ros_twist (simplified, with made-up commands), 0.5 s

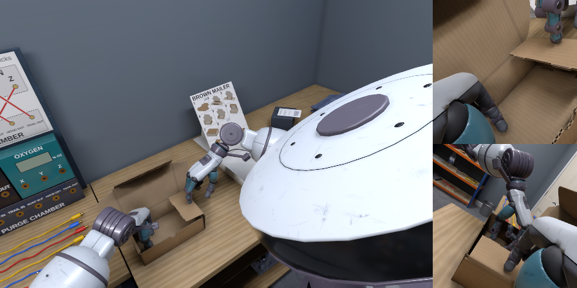R 668 -95 88, 1 26 -97, 4 96 26, 32, tips 21 22 153, 22 95 155, 9 54 93. L 668 111 23, -3 -8 -100, -91 42 -1, 19, tips 21 -31 153, 22 -86 155, 9 -54 93. Base. Camera 16 202 808, 70 -42 -57, -56 -82 -9

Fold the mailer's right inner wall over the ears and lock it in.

right_twist: {linear: {x: 0.000, y: 0.059, z: -0.011}, angular: {x: 0.04, y: 0.00, z: 0.01}}
right_gripper: {position: 0.032}
right_thumb: {thumb_x: 0.000, thumb_y: 0.000, thumb_z: 0.000}
right_index: {index_x: 0.000, index_y: 0.000, index_z: 0.000}
right_middle: {middle_x: 0.000, middle_y: 0.000, middle_z: 0.000}
left_twist: {linear: {x: 0.000, y: 0.000, z: 0.000}, angular: {x: 0.00, y: 0.00, z: 0.00}}
left_gripper: {position: 0.004}
left_thumb: {thumb_x: 0.000, thumb_y: 0.002, thumb_z: 0.002}
left_index: {index_x: 0.001, index_y: -0.002, index_z: 0.000}
left_middle: {middle_x: 0.000, middle_y: 0.000, middle_z: 0.000}
cmd_vel: {linear: {x: 0.000, y: 0.000}, angular: {z: 0.000}}
